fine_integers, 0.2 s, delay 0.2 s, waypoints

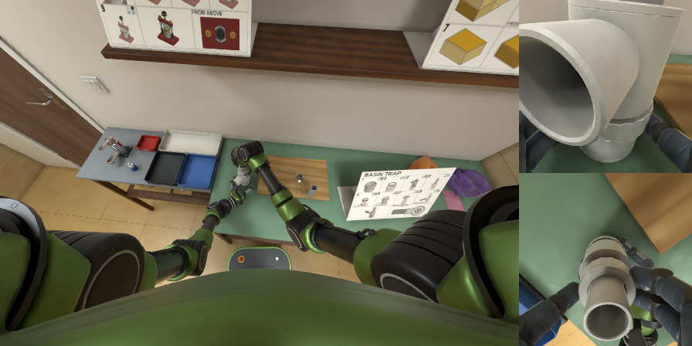R 541 77 950, 0 0 -100, -65 -76 0, 43, tips 0 -30 145, 12 30 146, -12 30 146. L 537 80 827, 94 -26 -24, -27 -96 0, 53, tips 0 37 145, 12 -35 146, -12 -31 146. Base. Camera 97 0 1764, 46 -1 -89, -2 -100 0
54115,7659,95016,-29496,10794,24,4268,0,-2988,14464,1152,2997,14624,-1151,2982,14624,53733,7963,82675,23278,-3160,18292,5308,0,3713,14527,1151,-3494,14626,-1151,-3115,14607,0,0,0

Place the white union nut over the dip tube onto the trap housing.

54130,7672,94999,-28710,12631,-82,2790,0,-632,13685,1152,1056,14052,-1151,1083,14114,53785,7951,82708,23409,-2986,18226,3805,0,1172,13955,1151,-1360,14083,-1151,-1080,14062,52,-49,13
